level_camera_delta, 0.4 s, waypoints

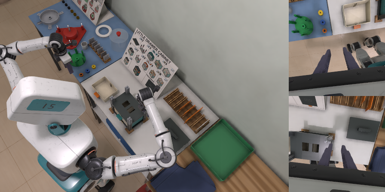R 74 1183 496, 9 99 7, 63 0 -78, 32. L -406 1155 763, 0 100 0, 63 0 -78, 44. Base. Camera 1402, 4 89 45, 100 -5 0

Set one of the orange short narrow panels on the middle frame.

R642534545513500484500 L500500500 B500500500
